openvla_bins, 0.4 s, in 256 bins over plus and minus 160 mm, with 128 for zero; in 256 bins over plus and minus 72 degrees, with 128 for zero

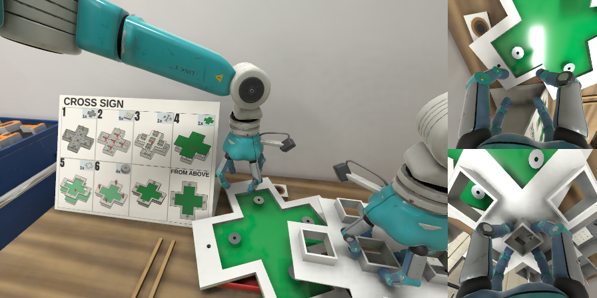R 235 163 289, 0 85 53, 98 9 -15, 40, tips 0 -27 122, 27 0 122, 0 27 122, -26 0 121. L 41 70 438, 0 85 53, 48 46 -75, 62, tips 0 38 123, 37 0 123, 0 -37 123, -37 0 123. Base. Head 22 31. Camera 398, 0 -85 -52

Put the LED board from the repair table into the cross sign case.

128 128 127 128 128 128 52 128 129 128 128 127 128 128 128 128 128 128 128 128 128 127 128 128 128 125 128 128 128 128 128 128 128 128 128 128 128 128 137 130 125 128 128
